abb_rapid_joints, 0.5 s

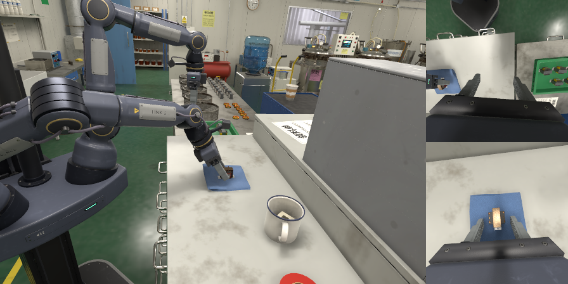R joints -45 77 29 54 -62 50 42, 453 370 31, 38 37 -84, 70 -72 0, 60. L joints 57 -11 4 97 -11 77 -18, 210 510 181, 0 0 -100, -57 82 0, 74. Torso joints 576. Camera 790 -213 456, -50 75 -43, 82 57 6
T_ROB_R: MoveAbsJ [-45.1,76.5,29.4,54.2,-62.3,49.6,42.1], vmax, fine, tool0;
T_ROB_R: g_MoveTo 59.8;
T_ROB_L: MoveAbsJ [57.5,-11.2,3.6,97.3,-11.4,77.4,-18.0], vmax, fine, tool0;
T_ROB_L: g_MoveTo 74.4;
Set_torso [576.1];

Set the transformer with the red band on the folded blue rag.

T_ROB_R: MoveAbsJ [-43.0,63.6,31.5,66.0,-57.9,54.5,42.8], vmax, fine, tool0;
